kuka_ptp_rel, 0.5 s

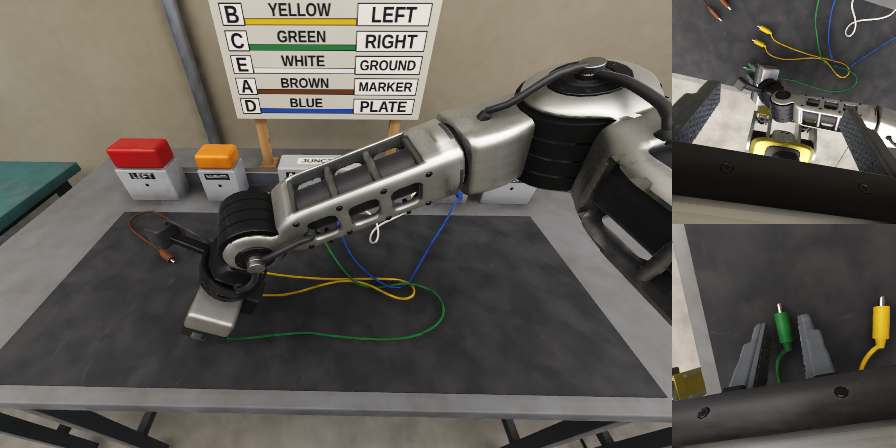R joints 97 -2 -107 101 -96 43 19, 313 184 24, 1 50 -87, 100 -3 0, 27. L joints 146 10 -118 50 -38 115 -142, 431 107 430, 0 0 -100, 0 -100 0, 110. Torso joints 351. Base. Head 0 43. Camera 123 0 387, 73 0 -68, 0 -100 0

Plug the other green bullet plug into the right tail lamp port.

R: PTP_REL {A1 -0.69, A2 0.07, A3 -0.56, A4 -0.18, A5 -0.37, A6 -0.50, A7 -0.71}
